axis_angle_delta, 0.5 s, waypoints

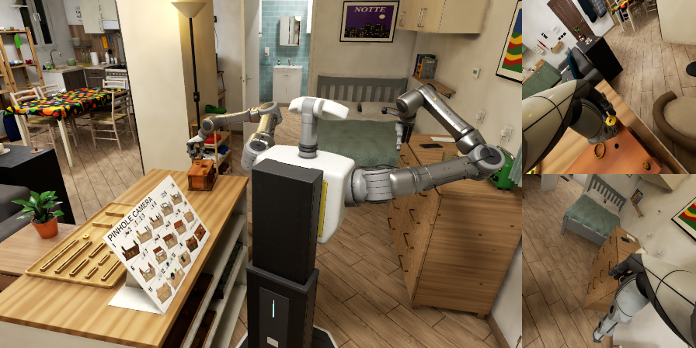R 547 -238 327, 0 0 -100, 100 0 0, 104, tips 9 -10 133, 25 112 135, 7 113 135, -11 113 131. L 377 777 119, 0 -1 -100, 16 -99 1, 17, tips 16 -34 134, 25 -68 135, 7 -67 135, -11 -45 62. Base. Camera -930 -368 808, 79 44 -42, 49 -87 0

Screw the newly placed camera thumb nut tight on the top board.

right position: -0.1 0.0 0.0; rotation: 0.03 -1.00 -0.06 0.1
left position: -0.1 0.0 0.1; rotation: 0.00 -0.01 -1.00 44.3; gripper: 0.2; thumb: 0.1 -1.2 -0.3; index: 0.0 0.7 -0.2; middle: 0.0 0.5 -0.2; ring: 0.0 -0.1 -0.2
base: 0.0 0.0 0.0
